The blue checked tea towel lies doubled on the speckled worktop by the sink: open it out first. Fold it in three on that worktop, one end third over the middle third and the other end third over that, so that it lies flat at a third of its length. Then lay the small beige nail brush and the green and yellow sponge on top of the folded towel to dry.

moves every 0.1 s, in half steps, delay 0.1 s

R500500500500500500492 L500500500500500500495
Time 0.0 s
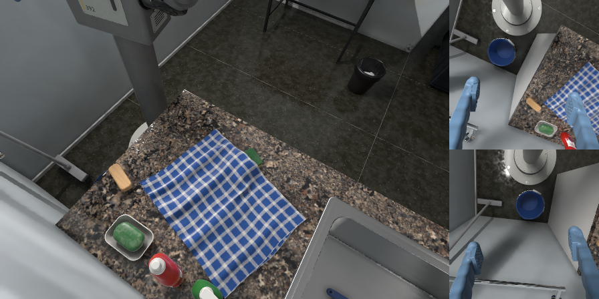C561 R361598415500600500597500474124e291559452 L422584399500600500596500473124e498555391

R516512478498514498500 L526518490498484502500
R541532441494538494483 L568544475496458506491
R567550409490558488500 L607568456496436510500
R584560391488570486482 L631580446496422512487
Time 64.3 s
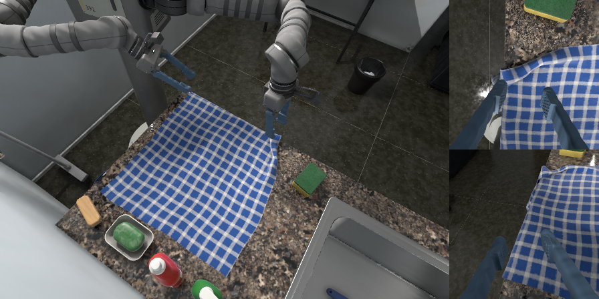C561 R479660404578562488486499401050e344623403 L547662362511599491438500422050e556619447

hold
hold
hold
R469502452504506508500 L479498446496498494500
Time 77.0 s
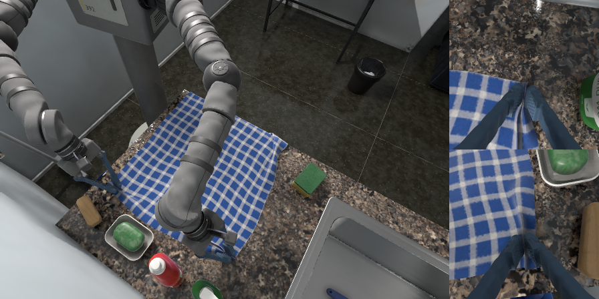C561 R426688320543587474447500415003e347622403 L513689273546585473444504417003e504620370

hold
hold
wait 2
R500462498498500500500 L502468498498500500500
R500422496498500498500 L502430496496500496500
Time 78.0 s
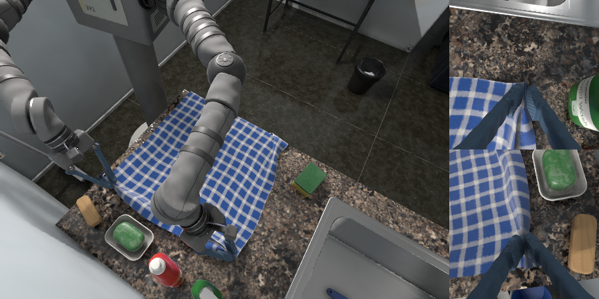C561 R427674319544585471447499415003e344615402 L513676273549582470444503417003e506614371

R506372500492500486500 L492372478488500486500e484426498
R504372498492498486500 L492376478488500484500e478426500
R504370496492498486500 L494376480486500484500e478432500
R504372496492498486500 L496378482486502484500
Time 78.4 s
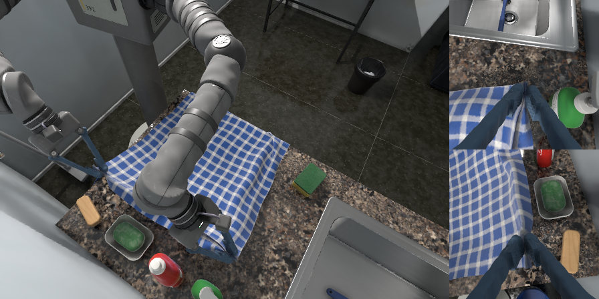C561 R428654319550580468447499415003e340607403 L512656270554576464444502417003e505602371

R504386498494500488500 L498388486488502488500
R504402498 L498404490492502490500
R502424500498500494500 L498424494
R500442500 L498442496498500496500
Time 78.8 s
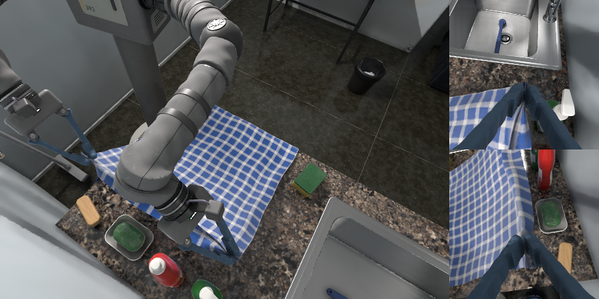C561 R428635318555575465447499415003e338599404 L511638267559570459443500418003e502593371

R498464500 L500464500
L502480500
R500494500
hold
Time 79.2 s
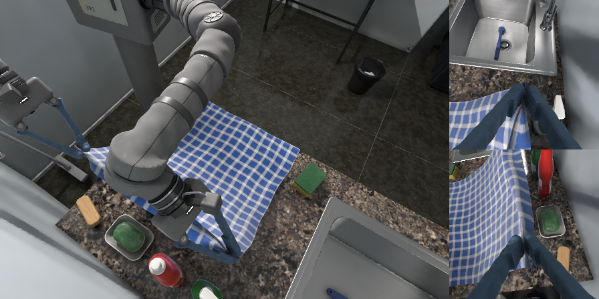C561 R428628318557575465447500415003e339596405 L511630267560568458443500418003e501590372

hold
hold
hold
hold
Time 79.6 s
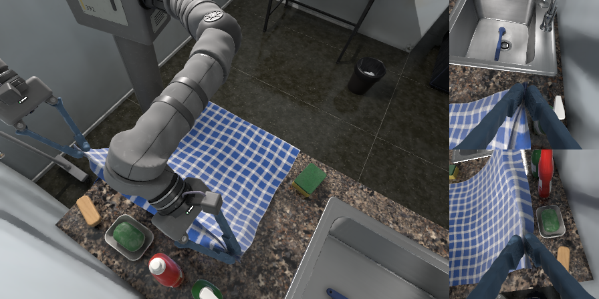C561 R428628318557574465447500415003e339596405 L511630267560568458443500418003e501590372

hold
hold
hold
hold
hold
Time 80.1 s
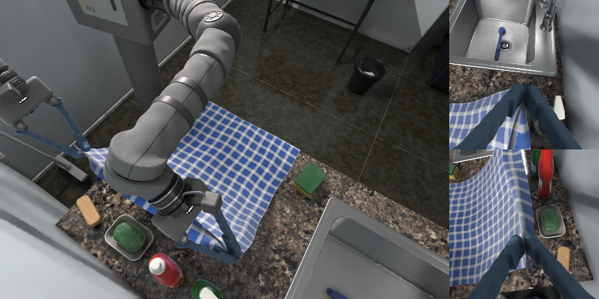C561 R428628318557574465447500415003e339596405 L511630267560568458443500418003e501590372

hold
hold
hold
hold
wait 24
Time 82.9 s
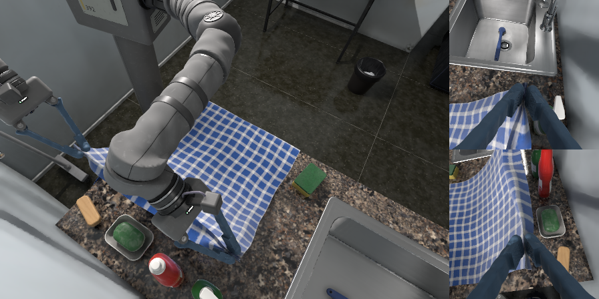C561 R428628318557574465447500415003e339596405 L511630267560568458443500418003e501590372

hold
hold
hold
hold
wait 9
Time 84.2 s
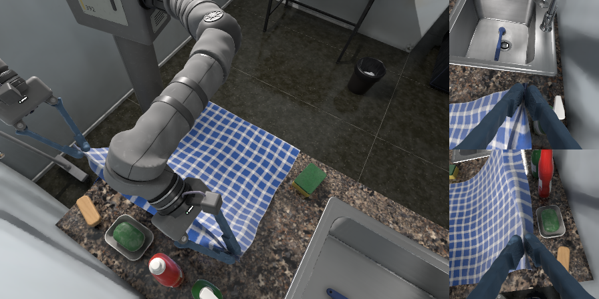C561 R428628318557574465447500415003e339596405 L511630267560568458443500418003e501590372

hold
hold
hold
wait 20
R500466500498500498500 L500470500498500498500
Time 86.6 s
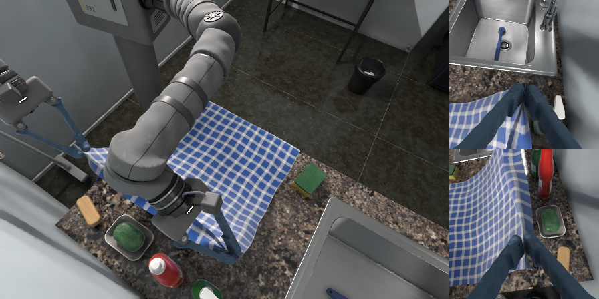C561 R428628318557574465447500415003e339596405 L511630267560568458443500418003e501590372

R500434500 L500438500498500496500
R500404498496500496500 L502410500
R502400498496500496500 L504402498498500496500
R502426498 L504428498498500496500
